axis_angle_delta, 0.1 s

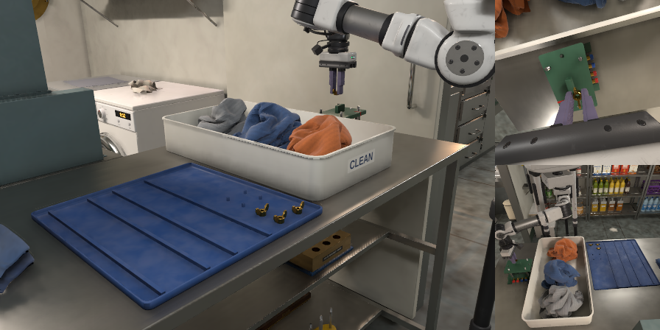R 590 -472 167, -1 0 -100, 92 -38 -1, 16. Base. Camera 288 906 403, 39 -86 -33, -91 -40 -3

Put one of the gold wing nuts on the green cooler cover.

position: 0.2 -4.5 -2.2; rotation: -0.66 -0.75 -0.03 0.5; gripper: 0.8
base: 0.0 0.0 0.0
